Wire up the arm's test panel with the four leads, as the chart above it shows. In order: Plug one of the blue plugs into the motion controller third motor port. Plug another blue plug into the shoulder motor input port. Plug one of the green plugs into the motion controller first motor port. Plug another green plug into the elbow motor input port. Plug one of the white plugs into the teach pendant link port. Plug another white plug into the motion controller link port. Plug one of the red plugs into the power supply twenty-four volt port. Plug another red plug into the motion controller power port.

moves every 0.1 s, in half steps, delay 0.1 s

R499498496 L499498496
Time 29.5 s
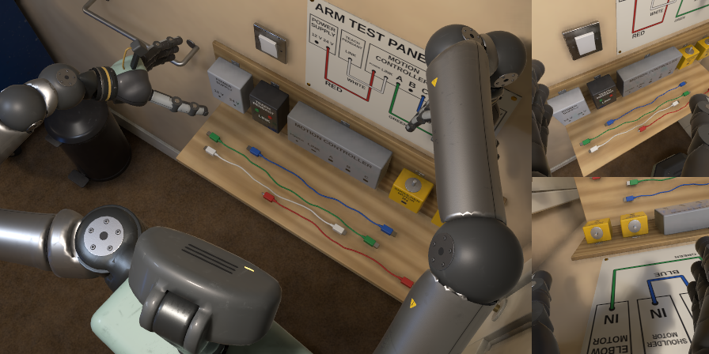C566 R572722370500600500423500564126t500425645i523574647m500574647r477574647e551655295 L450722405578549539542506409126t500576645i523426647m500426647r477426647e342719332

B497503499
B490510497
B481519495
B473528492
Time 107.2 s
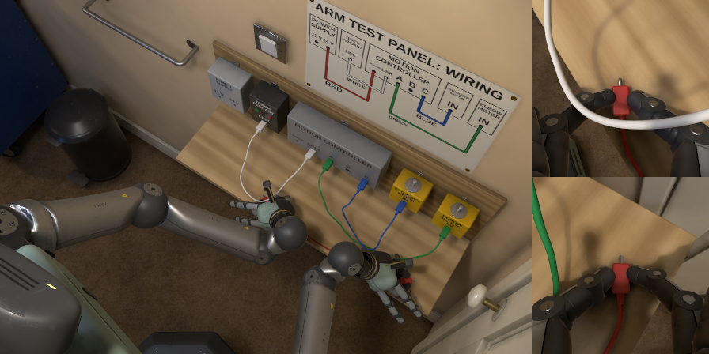C566 R570843338568573499503495400009t500486644i523592638m500513646r477598633e502791259 L484843391473573562594505534009t500515643i523411640m500488645r477414642e421779362

Ri500506495
hold
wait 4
Li500494495r500491493
Lr500489492
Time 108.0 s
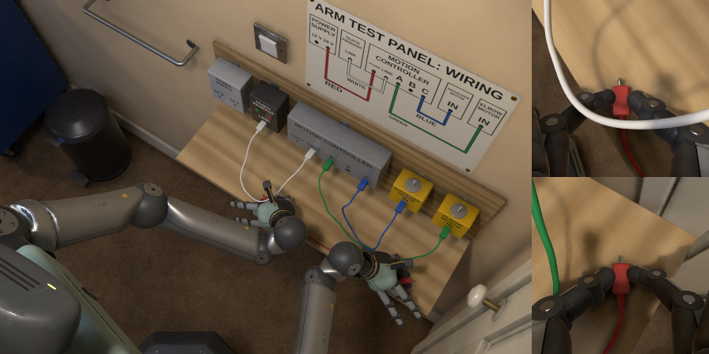C566 R570843338568573499503495400009t500486644i523594636m500513646r477604628e502791259 L484843391473573562594505534009t500515643i523411640m500488645r477414642e421779362

Lr500488491
Li500494495r500487490
hold
hold
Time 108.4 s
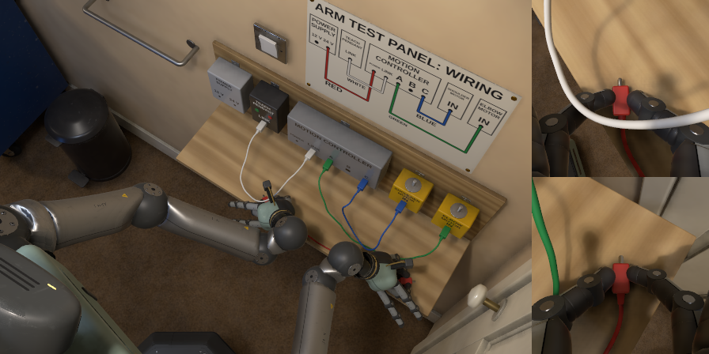C566 R570843338568573499503495400009t500486644i523594636m500513646r477604628e502791259 L484843391473573562594505534009t500515643i523409639m500488645r477400631e421779362

Li500494495
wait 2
R496492499 L496490499
R492482499502502500500 L492480499500504498500
R486470500502504502500 L484466498500508498500e474488544
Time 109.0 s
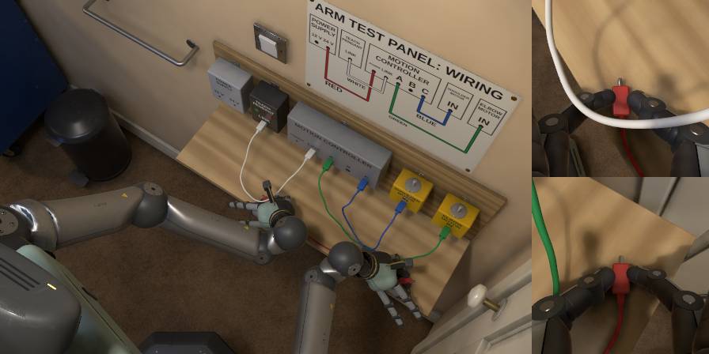C566 R569842338568573499503495400009t500486644i523594636m500513646r477604628e502790259 L484842390473573562594505534009t500515643i523408638m500488645r477396628e421779363

R474462504 L474456500498512498500e450490558
R455460511502498502500 L458450504498516498500e427492565
R436460516500496502500 L443450510498522498500e413488567
R421464524500494502500 L428458517498526498500e404484565
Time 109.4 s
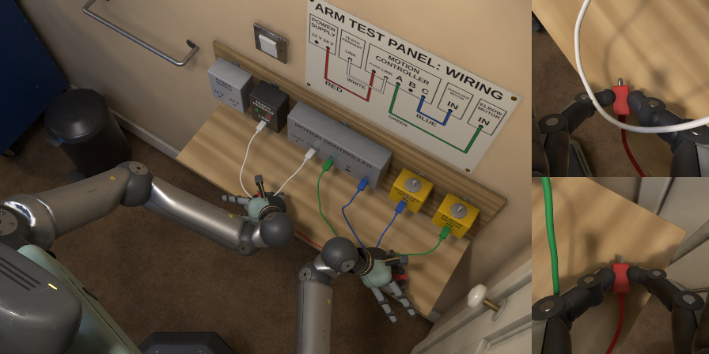C566 R564835339567574499503497400009t500486644i523594636m500513646r477604628e507788258 L479834391480574564597504525009t500515643i523408638m500488645r477396628e410776376

R411468529500492502500 L420466520498530500500
R406472534498490502500 L422470522498530500500
R411472538498488502500 L431470522498528500500
R416470545500484502500 L441472523500528500500
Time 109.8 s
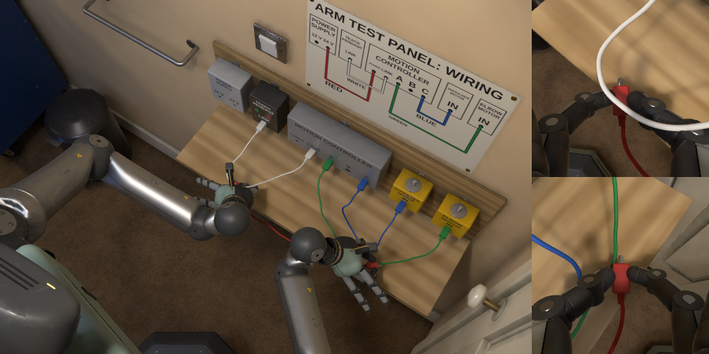C566 R545829345567575503509497400009t500486644i523594636m500513646r477604628e515779264 L464826395495575566600503504009t500515643i523408638m500488645r477396628e388771389

R419468552500482502500 L453472523500526500500
R424466560500480502500 L465474525500522500500
R431466565500478500500 L478476526500520500500
R433466569500476500500 L482474527500520500500
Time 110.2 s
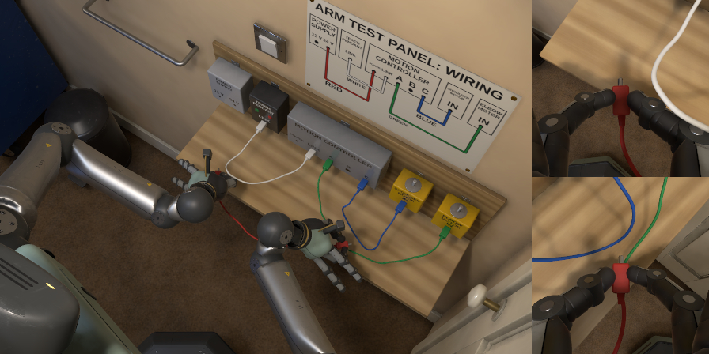C566 R528823357565575512522497402009t500486644i523594636m500513646r477604628e515774273 L453820401508576565599503484009t500515643i523408638m500488645r477396628e370767393

R437466568500476500500 L482474527500518500500
R435466566500476500500 L482474527502518500500
R433464567502476500500 L483474525502520500500
R437466566502476500500 L488474526502520500500
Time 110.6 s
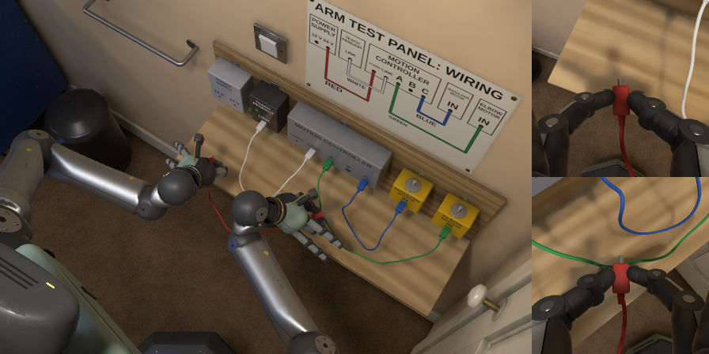C566 R513815373562575523539496408009t500486644i523594636m500513646r477604628e508774283 L449814408518576563595503469009t500515643i523408638m500488645r477396628e358770390

R443472565500476500500 L494474529502520500500
R456480559502476500500 L501480534504518499500
R467486553502476500500 L508486539506514499500
R478492546502476500500 L512492543504512499500
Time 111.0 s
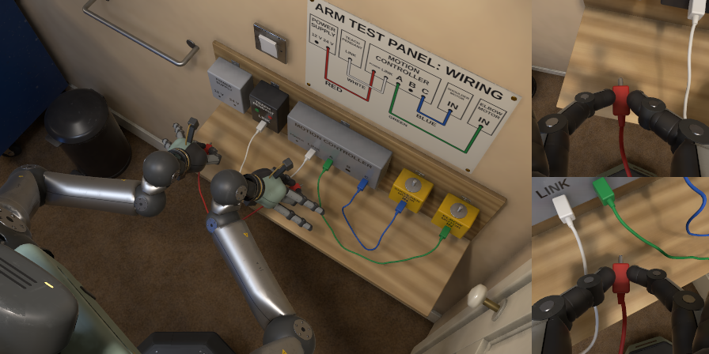C566 R501810388557575534555496417009t500486644i523594636m500513646r477604628e497776290 L448810415527575560589503455009t500515643i523408638m500488645r477396628e355786373

R486496542502476498500 L515498546504510501500
R494500539502478498500 L517504544504508501500e596546383
R495504545502476498500 L523504549504510499500e599526404
R495506551504472497500 L529508556504512499500e609508427
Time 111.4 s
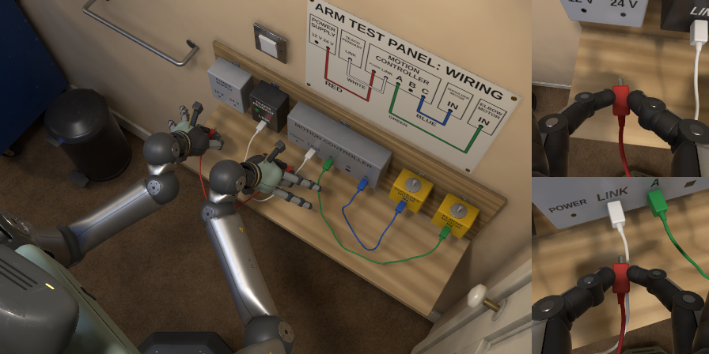C566 R498809399551574544569496427009t500486644i523594636m500513646r477604628e487781291 L450810425532575558586504448009t500515643i523408638m500488645r477396628e373803343

R499510549504474497500 L532508554506510499500e603494456
R504512542502482498500 L533508544504508499500e582488480
R506512529502490500500 L527506530502506500500e554488494
R507508517502494500500 L519504517e534492499
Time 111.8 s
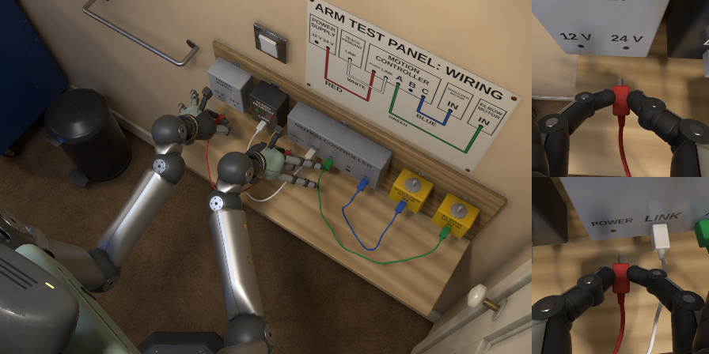C566 R497812410544573552580495440009t500486644i523594636m500513646r477604628e478783293 L454813437535574557582505443009t500515643i523408638m500488645r477396628e393803333

R503504504 L511502504502502498500e516496500
R502500498 L506498499e508498501
Le504498501
hold
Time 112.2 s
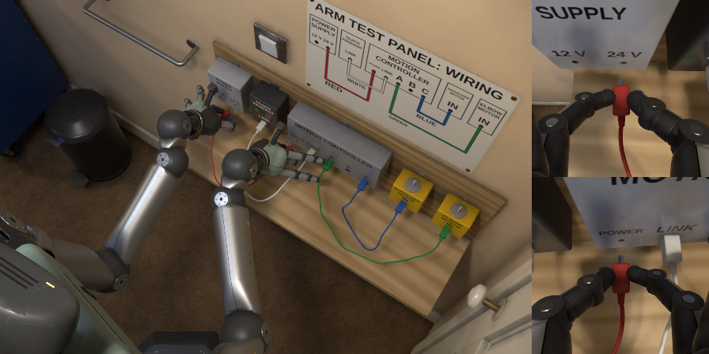C566 R498813413542573554582495443009t500486644i523594636m500513646r477604628e476783294 L457814440537574557581505441009t500515643i523408638m500488645r477396628e397802332

hold
hold
L501496496
R501496496 L503496495
R503496493
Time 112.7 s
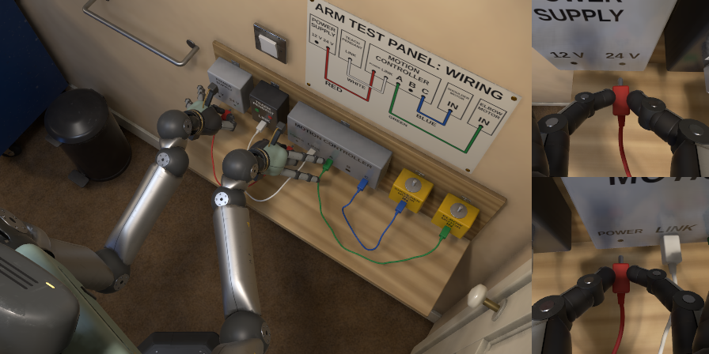C566 R498813413542573554582495443009t500486644i523595636m500513646r477604628e476783293 L457814440537573557581505441009t500515643i523408638m500488645r477396628e397802332

hold
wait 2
Li500494495
R500496498
hold
